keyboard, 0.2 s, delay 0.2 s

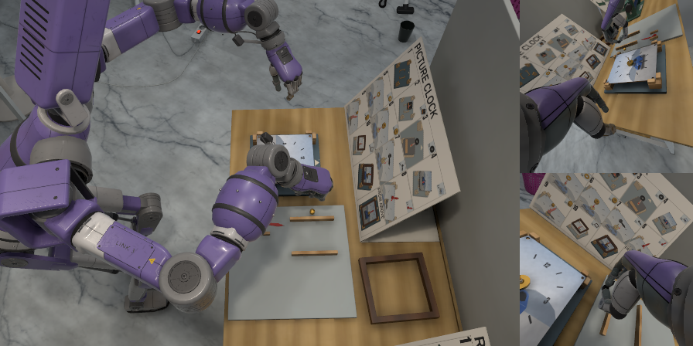R 92 980 508, 0 100 0, 100 0 8, 2, tips 18 34 106, 18 57 108, 7 45 63, -10 43 56. L 32 966 820, 0 100 0, -64 0 77, 16, tips 15 -25 125, 15 -68 125, 6 -43 74, -10 -41 66. Base. Camera 1043, -3 86 50, 100 4 0

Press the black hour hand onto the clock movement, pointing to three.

R> a15 r7 w30 e7 x2 L> x1
